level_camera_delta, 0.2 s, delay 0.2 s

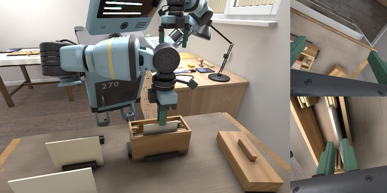R 54 310 410, 0 100 0, 19 0 -98, 14. L 126 124 708, 0 100 0, 91 0 42, 110. Base. Camera 473, 0 48 88, 100 0 0

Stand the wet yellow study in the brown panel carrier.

R500489500
